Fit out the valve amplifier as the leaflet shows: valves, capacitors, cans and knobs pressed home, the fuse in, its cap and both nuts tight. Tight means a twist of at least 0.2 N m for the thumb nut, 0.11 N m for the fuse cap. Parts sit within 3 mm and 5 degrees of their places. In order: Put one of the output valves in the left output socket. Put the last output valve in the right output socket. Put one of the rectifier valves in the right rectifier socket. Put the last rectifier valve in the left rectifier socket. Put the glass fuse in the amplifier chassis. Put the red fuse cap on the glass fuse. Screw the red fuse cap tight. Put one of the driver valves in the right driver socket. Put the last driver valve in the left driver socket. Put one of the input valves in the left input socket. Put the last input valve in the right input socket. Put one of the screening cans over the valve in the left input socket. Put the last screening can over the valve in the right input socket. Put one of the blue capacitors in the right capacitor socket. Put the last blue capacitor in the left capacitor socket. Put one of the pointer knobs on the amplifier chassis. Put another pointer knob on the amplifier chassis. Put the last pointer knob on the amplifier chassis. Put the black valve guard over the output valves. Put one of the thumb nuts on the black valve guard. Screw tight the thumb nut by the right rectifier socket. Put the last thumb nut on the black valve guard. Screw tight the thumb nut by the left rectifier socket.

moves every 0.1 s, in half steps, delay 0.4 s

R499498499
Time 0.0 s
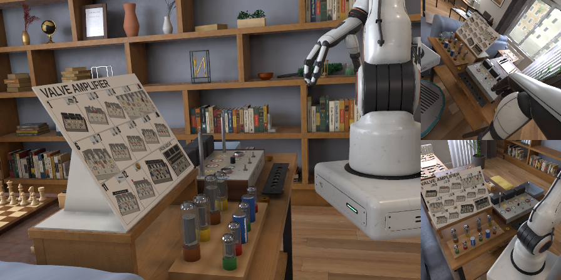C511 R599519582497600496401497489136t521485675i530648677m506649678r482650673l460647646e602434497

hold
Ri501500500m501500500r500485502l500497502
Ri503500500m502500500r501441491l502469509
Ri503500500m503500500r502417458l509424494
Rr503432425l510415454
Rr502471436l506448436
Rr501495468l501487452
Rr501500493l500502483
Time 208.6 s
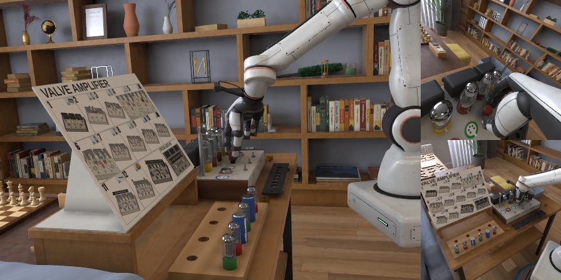C511 R512570571480598500487497599031t521540676i534592677m509593678r486557594l470555584e624460520

Rt500498500m500495500
Ri500497500m500495500
Rt500498500i500497500m500495500
Ri500497501m501500500
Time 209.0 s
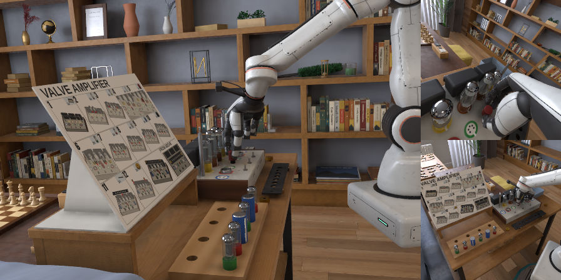C511 R512570571479598500487497599025t521543676i534590677m509587678r486557594l470555584e624460520

R501502499i500497501m500501500
R501504499i500496500
R500504500t500501500i500499499m500499499
R500504500t501512498i499494498m500494498r500501498l500500499
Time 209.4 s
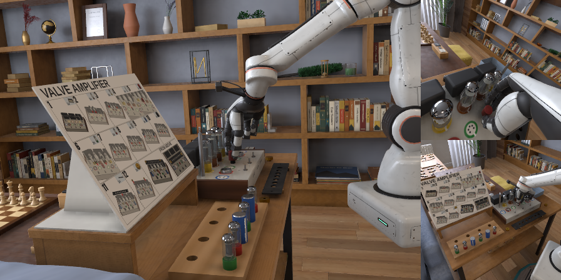C511 R512570571479598500487497599022t521541676i534587677m509582678r486557594l470555584e624460520

R501504499t502523494i498489496m499489495r500500496l501500496
Rt503529491i497486495m499486494r500500496
Rt503527491i497486495r500500496l501501496
Rt503527491i497485495m499486494r500500496l501501496
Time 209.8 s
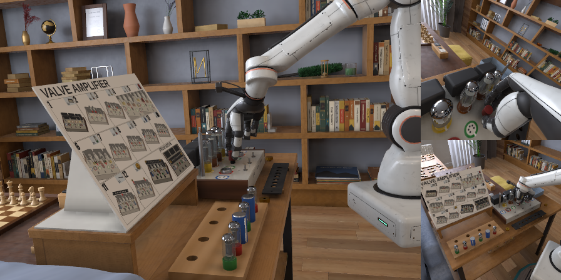C511 R512570571479598500487497599021t521541676i534584679m509583678r486557594l470555584e624460520

R501502501500504500500r500500496
R501502499500528500500r500501496l500501497
R503502497500554500500r500501496l500501497
R500502497499566499500
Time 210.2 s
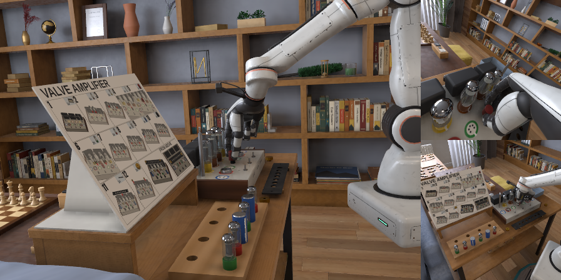C511 R512570571479598500487497599015t522545676i534583678m509581677r486557589l470556580e624460520

R500502497499568499500m500487494r499501497l500501497
R500502497499568499500
R499502499499568499500t503528490r499502498
R499502499499566499500r500502498l500501499
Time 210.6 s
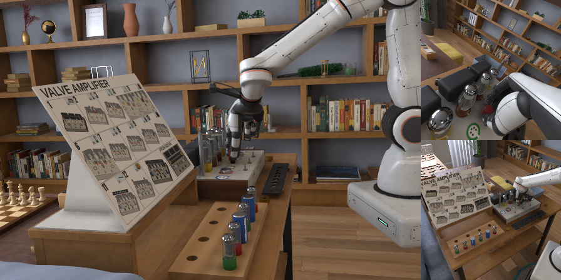C511 R512570571479598505508496600015t521545676i534582678m508579677r486558584l470557576e619460521

R497502500499562501500
R499502501499538501500r500502499
hold
R500502503500502500500
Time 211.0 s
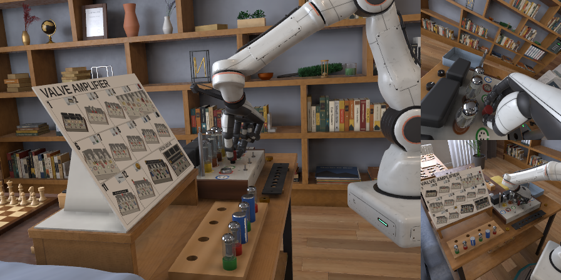C511 R514570571485598515556497583015t521545676i534582678m508579677r486559581l469558573e602464522

hold
hold
Rt504521493i498490496m500490495
Rt501507499i499496499m500496499
